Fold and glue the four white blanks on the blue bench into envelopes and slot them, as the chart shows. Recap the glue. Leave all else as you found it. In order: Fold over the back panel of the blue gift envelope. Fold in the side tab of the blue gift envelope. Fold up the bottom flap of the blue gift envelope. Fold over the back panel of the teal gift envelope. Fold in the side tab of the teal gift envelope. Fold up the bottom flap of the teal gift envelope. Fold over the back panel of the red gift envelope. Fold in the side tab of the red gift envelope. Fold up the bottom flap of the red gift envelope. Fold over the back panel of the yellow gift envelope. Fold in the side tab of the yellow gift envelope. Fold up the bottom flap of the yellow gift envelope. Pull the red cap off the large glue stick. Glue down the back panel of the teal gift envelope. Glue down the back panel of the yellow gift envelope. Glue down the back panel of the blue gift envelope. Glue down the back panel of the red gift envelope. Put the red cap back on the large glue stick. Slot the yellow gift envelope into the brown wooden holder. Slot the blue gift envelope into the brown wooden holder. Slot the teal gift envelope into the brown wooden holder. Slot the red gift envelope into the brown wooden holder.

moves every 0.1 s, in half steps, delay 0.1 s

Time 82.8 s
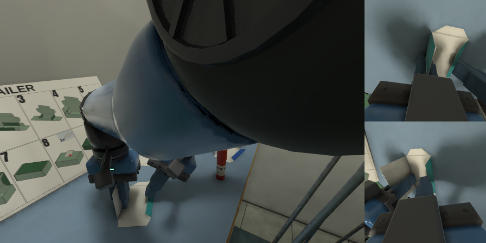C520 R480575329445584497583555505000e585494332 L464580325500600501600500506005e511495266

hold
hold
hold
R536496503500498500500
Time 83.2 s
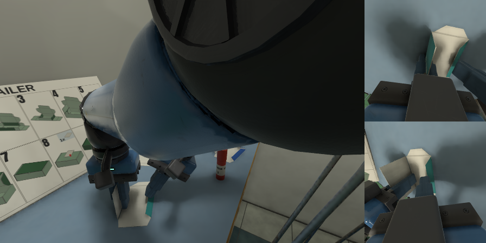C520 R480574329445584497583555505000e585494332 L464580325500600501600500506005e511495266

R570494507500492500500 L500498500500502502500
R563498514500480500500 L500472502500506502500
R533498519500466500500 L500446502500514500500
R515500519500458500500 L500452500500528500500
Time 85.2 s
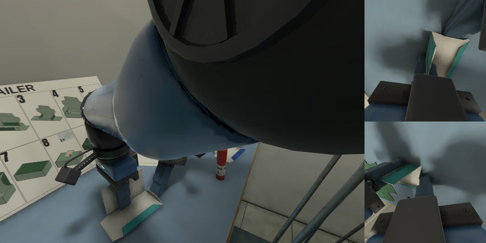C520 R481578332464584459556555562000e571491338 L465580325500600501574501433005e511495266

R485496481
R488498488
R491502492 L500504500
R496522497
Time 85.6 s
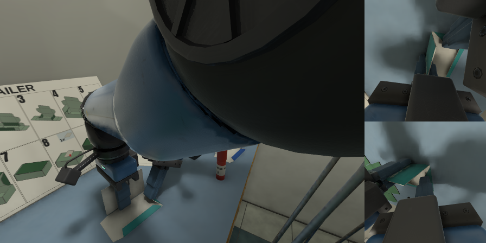C520 R479578329464584459556555562000e569490338 L465580325500600501574501433005e511495266

R500538500
R498502500500500500505 L500500500500500500500
hold
R500500500
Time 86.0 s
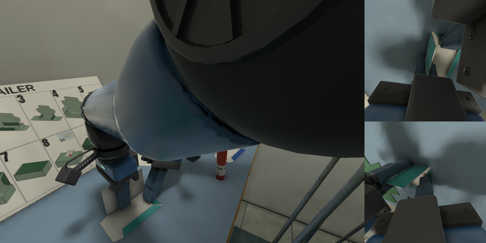C520 R478578328464584459556555562000e568490338 L465580325500600501575501433005e512495265

hold
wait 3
R500504500
R500514502
R500524502 L498502500
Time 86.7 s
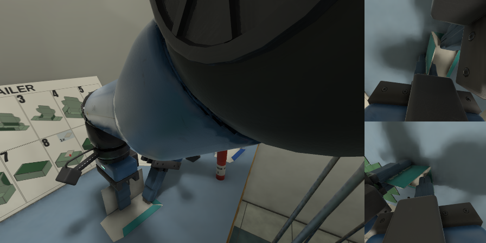C520 R478579329464583458556555562000e568490338 L465580325499600501575501433005e511495266

R500524502
R500524502
L498502500498500498500
hold
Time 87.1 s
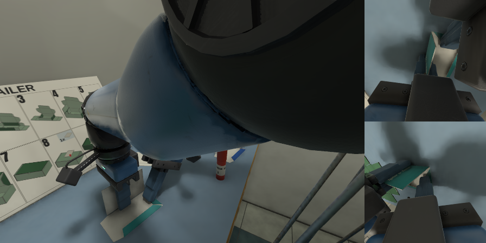C520 R479579329463583458555556562000e567490338 L465580325499600501575502434005e511495266

hold
R500520502
R500496502
R501472504
R501470504
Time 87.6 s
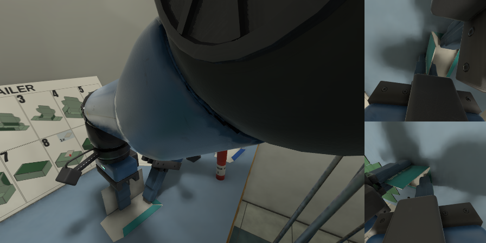C520 R479578329463583458555556562000e568490338 L465580325500600501575501434005e511495266

hold
hold
R500500500
hold
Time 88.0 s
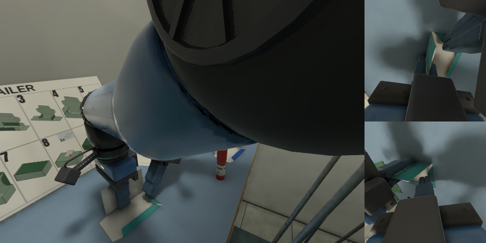C520 R479574329464584459556555562000e571491337 L464580325500600501575501433005e511495266

hold
hold
hold
hold
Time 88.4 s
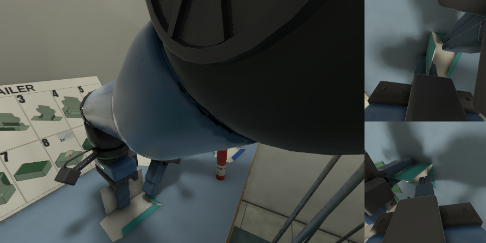C520 R479574329464584459556555562000e571491337 L464580325500600501575501433005e511495266

hold
hold
hold
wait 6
R527482532 L495502507500500500540
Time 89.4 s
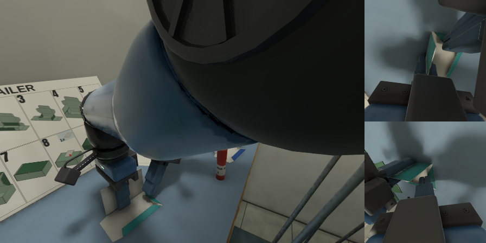C520 R479574329464584459556555562000e571491337 L464580325500600501575501433005e511495266

R550466558 L488502512500500500540
R538474544 L481502517500500500540
R513492515 L481500517500500500540
L486500512500500500527
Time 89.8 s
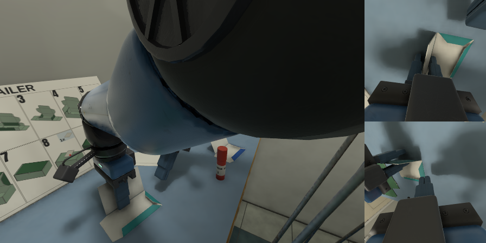C520 R486570338463583459556555562000e579493338 L462580328500600501575500433035e508494269

L488502508
hold
R500498500
hold
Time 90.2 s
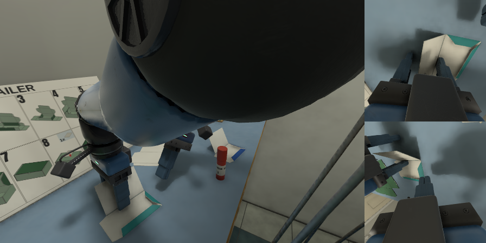C520 R486570337464584459556555562000e579493338 L460580329500600500575500433054e507494271

hold
R500472500 L502464500500500500522
R506444503 L502428500
R533440520 L502414498
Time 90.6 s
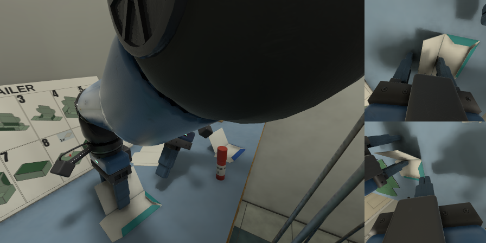C520 R486567338464584459556555562000e580493337 L460577329500600500575500433054e508494270

R560448538 L503414496
R575452547 L500414498
R576454549 L498414502500500500500
R574456549 L498418502
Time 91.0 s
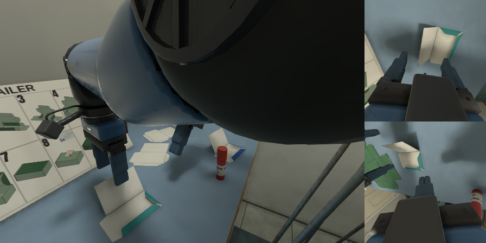C520 R499554346463584459556555562000e593495334 L460556329500600501575501433076e510495267

R574456549 L496426501
R576454549 L496454501
R573456542 L500484500
R546474525
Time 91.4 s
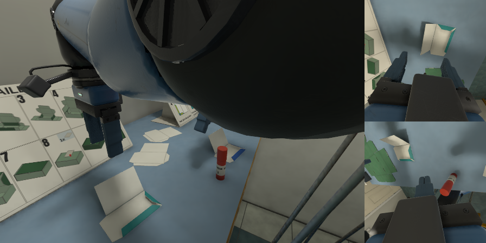C520 R515543357463583459556555562000e600495329 L459543329500600501575501433076e510495268

hold
R502500500
hold
hold
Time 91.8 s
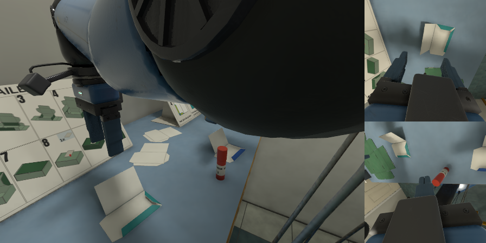C520 R519541359464584459556555562000e600495328 L459543329500600501575501433076e510495268

hold
hold
hold
R502500500
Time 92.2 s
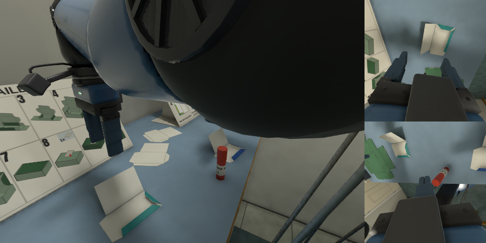C520 R519541359464584459556555562000e600495329 L459543329500600501575501433076e510495268

hold
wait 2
B500499496
B502497485
B504494470
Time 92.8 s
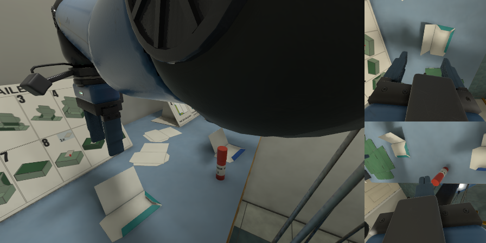C520 R520541359463584459556555562000e601495328 L460543330500600501574501433076e510495268

R502500502 B505491455
B506489443
B507487435
B508486432
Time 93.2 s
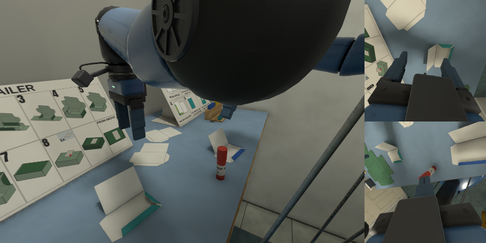C520 R537541372457584466566555551000e611495327 L472543354500600501561500421076e510495284

B507487434
B506488439
B505490448
L498498498 B504492460
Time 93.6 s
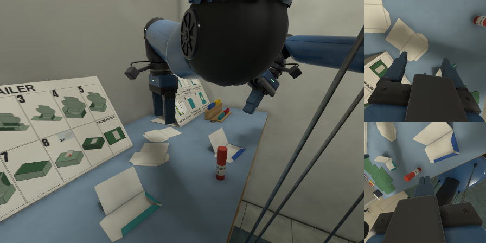C520 R556541381451584475574555538000e621495324 L490543376500600501546500411076e514495300

B503496475
hold
hold
hold
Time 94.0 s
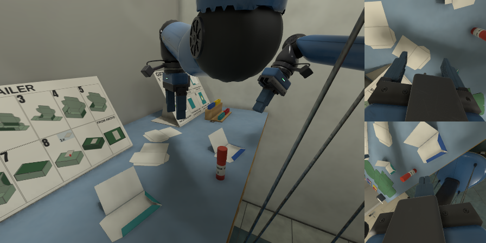C520 R561541383450584477576555534000e623495323 L494543380500600501541500409076e515495304

hold
hold
hold
R502502500 L502502500
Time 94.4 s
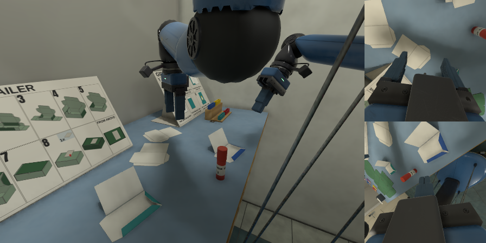C520 R561541383450584477576555535000e623495323 L494543380500600501542501409076e515495304

R500510500e500510500 L500510500e500510500
R498524500e500526500 L498524500e500526500
R498536500e500538500 L498538500e500538500
R500548500e500542500 L500548500e500542500
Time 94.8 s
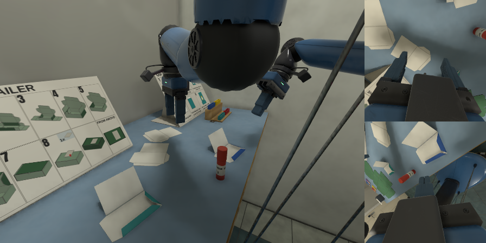C520 R561546383450584477576555535000e623499323 L494548380500600501542501409076e515499304

R502552500e500542500 L502550500e500542498
R502548500e500542500 L502546500e500542498
R500540500e500542500 L500540500e500542500
R498540498e500542500 L498540500e500542500
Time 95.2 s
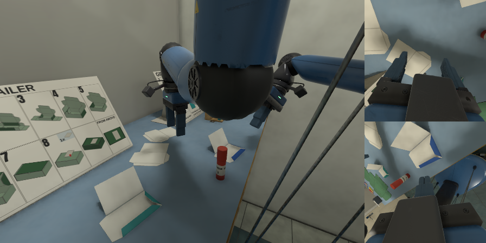C520 R561557383450584477576555535000e623509323 L494559380500600501542500409076e515509304

R498540498e500542500 L498540500e500542500
R500542500e500542500 L500542500e500542500
R502540500e500542500 L500540500e500542500
R502536500e500542500 L500536500e500542500
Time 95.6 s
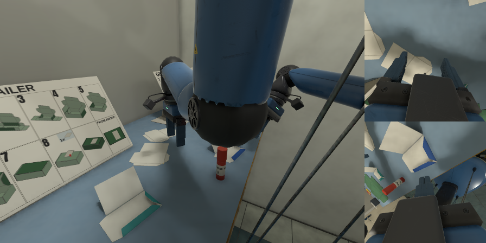C520 R561565383450584477576555535000e623516323 L494567380500600501542501409076e515516304

R500526500e500540500 L500526500e500540502
hold
hold
L500500500
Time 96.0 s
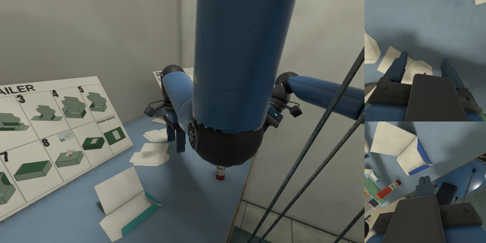C520 R561570383450584477576555535000e623523323 L494571380500600501542501409076e515523304

hold
hold
R496492542500516500500 L489502524500524500500
R492484586500532500500 L478502549500550500500
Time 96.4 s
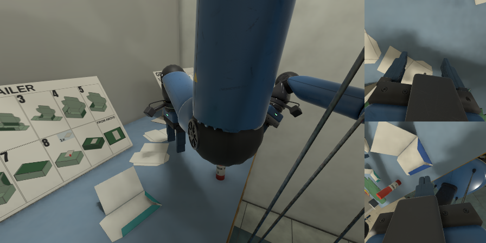C520 R561569386449584479578555531000e622523324 L493572382500600501535501406076e515523306

R490478606500538500500 L473502558500560500500
R490476608500538500500 L470502560500560500500
R492476606500538500500 L471500558500558500500
R494476605500538500500 L471496556500558500500
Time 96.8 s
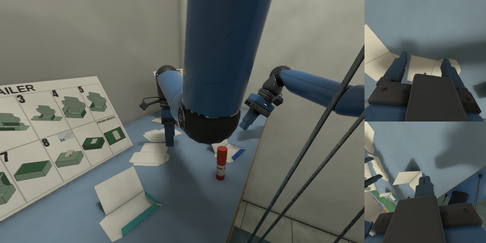C520 R559564410445584494583555507000e617523337 L487572395501600500490500400076e510521319

R495476603502536500500 L471496554502558500500
R494480597502534498500 L471498556502558500500
R497490560500522498500 L471498558502558500500
R498496520500508500500 L469496557502558500500
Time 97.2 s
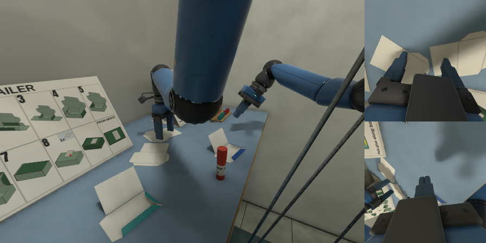C520 R558560429446584507583554488000e614521348 L480572407501600500448501415076e505516332

L469496555500560502500
L472496550500554502500
L484496532502534500500
R500500500
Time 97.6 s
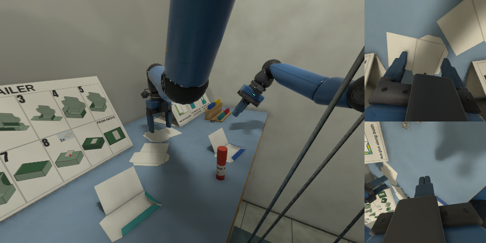C520 R558560429446584507583555488000e614521348 L475571417501600500421500438076e502511341

hold
hold
L494520499497498506500
L490536500494498509500
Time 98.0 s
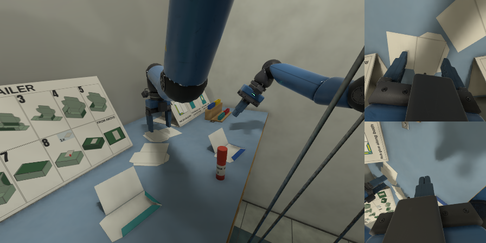C520 R558560429446584507583555488000e614521348 L474572417500600500420500440076e501510342

L492534500
L498524500
L498518500
L502514498
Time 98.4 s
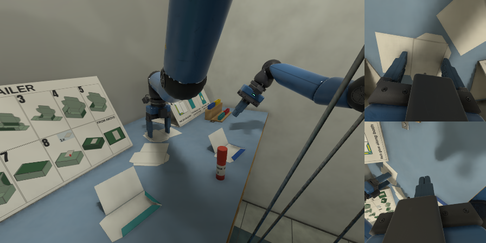C520 R558560429446584507583555488000e614521348 L473579418497600497421496439076e501509344

L516506491
L534504482
L543504480
L545504478
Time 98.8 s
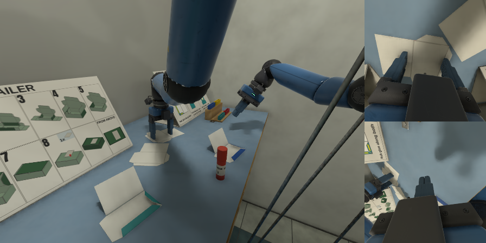C520 R558560429446584507583555488000e614521348 L479579415497600498421497439076e504512340

L543504478
L543506478
L543506478
L546504480
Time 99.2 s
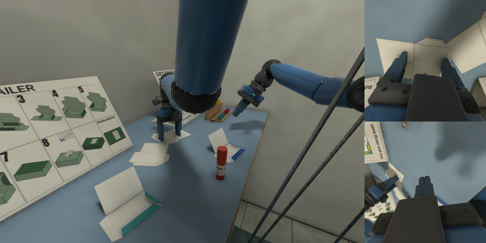C520 R558560429446584507583555488000e614521348 L487579411497600499421497439076e507515336

L548504485
L548506493498498502500
L545506496498496502500
L547506499498496500500
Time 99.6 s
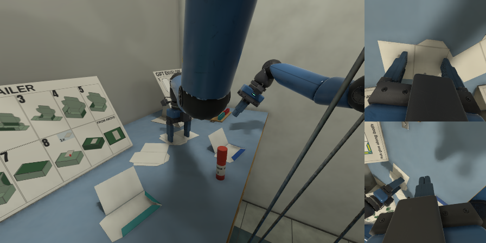C520 R558560429446584507583555488000e614521348 L498579409497600498422496438076e512517332

L547506501
L547504501498498500500
L549506501498496502500
L548506503498496502500
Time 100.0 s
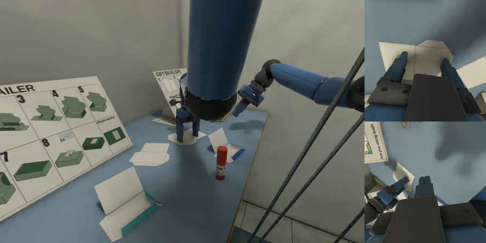C520 R558560429446584507583555488000e614521348 L508579410497600498424496436076e515517332

L548506503
L546506505498498500500
L546506505498496500500
L542504504498496502500
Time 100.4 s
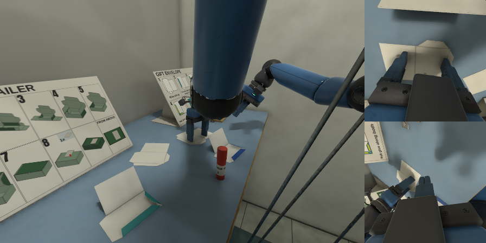C520 R558560429446584507583555488000e614521348 L518579411497600498425497434076e518517333

L526498501
L510492502
L500484520500500498500
L498478540503500496500
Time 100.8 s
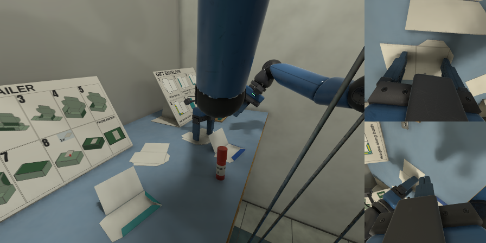C520 R558560429446584507583555488000e614521348 L521578413497600497426496433076e519516335

L497476546503500496500
L500476545503500496500
L500478545503500496500
L500482543504500499500
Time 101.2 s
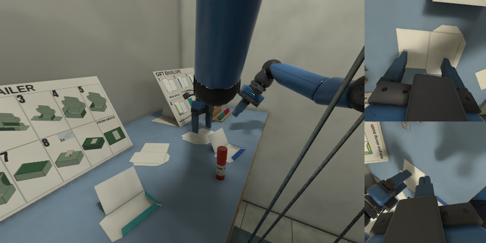C520 R558560429446584507583555488000e614521348 L521573423500600499426499433076e518511344

L499488526502500498500
hold
hold
hold
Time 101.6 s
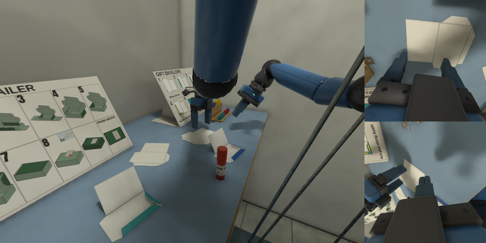C520 R558560429446584507583555488000e614521348 L521572426501600500426501433076e518510346

hold
L509504498508498510500
L515508497515494519500
L515510495516492521500
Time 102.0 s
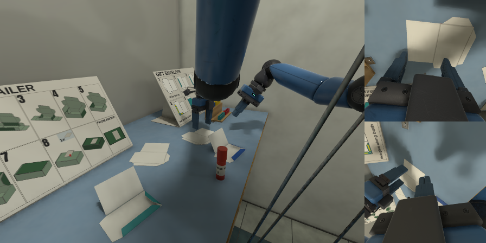C520 R558560429446584507583555488000e614521348 L522573426494600505427499431076e520512343

L513510496517492519500
L513510496516492521500
L513512496515494519500
L509516498510496512500
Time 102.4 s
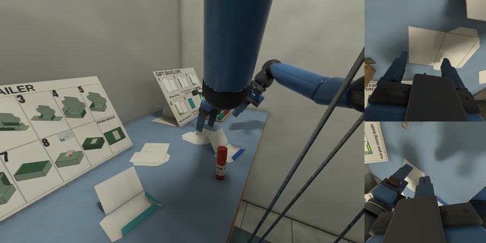C520 R558560429446584507583555488000e614521348 L525574425480597515431497427076e523514338

L502522498
L500520500
L500514500
L497506495
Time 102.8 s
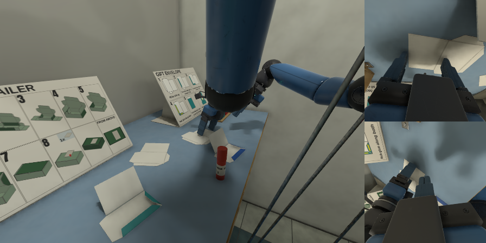C520 R558560429446584507583555488000e614521348 L526579425476595518432497427076e524515337

L496504491
L494504491
L492506490
L497518493500500500500
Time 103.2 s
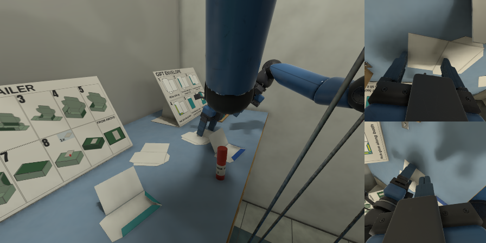C520 R558560429446584507583555488000e614521348 L525579424477595518432498426076e524515335

L500528498500500498500
L501530496
hold
hold
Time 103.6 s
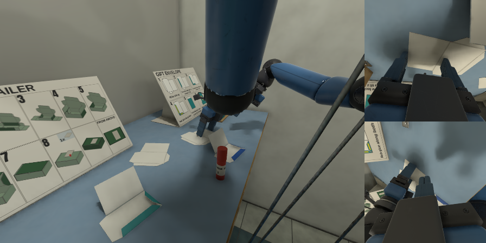C520 R558560428446584508583555488000e614520348 L525579424478595521432500426075e523515335

hold
L497532493496500501503
L496536491495500503503
L496536491493500503503
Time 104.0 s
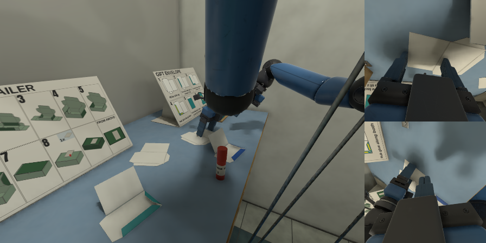C520 R558560428446584508583555488000e614521348 L525579424477595521432500426075e523516334

L496536491494500501503
L496536491494500501503
L496536491494500501503
L496536491494500501497
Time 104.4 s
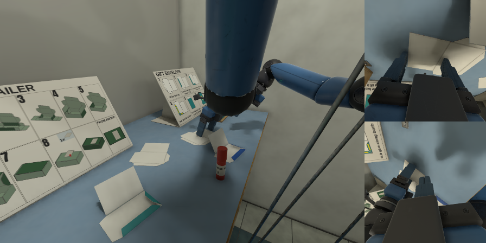C520 R558560428446584508583555488000e614521348 L524579424478595521432500426076e523516334

hold
hold
L496536491493500503507
hold
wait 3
